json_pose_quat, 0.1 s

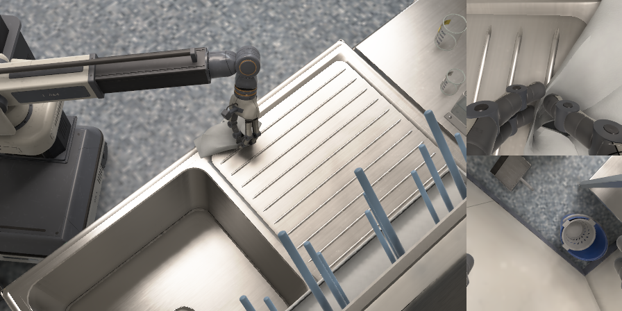R 629 24 1023, 0 0 -100, 0 100 0, 126, tips 0 -75 146, 12 74 147, -12 74 147. L 83 841 919, 49 -2 -87, -57 -76 -31, 0, tips 0 8 146, 12 -7 148, -12 -13 146. Camera 808 888 2418, -41 -4 -91, -9 100 0
{"right": {"position": [0.629, 0.024, 1.023], "rotation": [0.000, 0.000, -1.000, 0.001], "gripper": 0.126, "thumb": [0.000, -0.075, 0.146], "index": [0.012, 0.074, 0.147], "middle": [-0.012, 0.074, 0.147]}, "left": {"position": [0.083, 0.841, 0.919], "rotation": [0.079, -0.907, 0.336, -0.242], "gripper": 0.000, "thumb": [0.000, 0.008, 0.146], "index": [0.012, -0.007, 0.148], "middle": [-0.012, -0.013, 0.146]}}

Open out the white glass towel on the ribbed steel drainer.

{"right": {"position": [0.629, 0.023, 1.023], "rotation": [0.000, 0.000, -1.000, 0.000]}, "left": {"position": [0.097, 0.858, 0.919], "rotation": [0.105, -0.903, 0.342, -0.238], "thumb": [0.000, -0.002, 0.142], "index": [0.012, 0.004, 0.144], "middle": [-0.012, -0.011, 0.145]}}
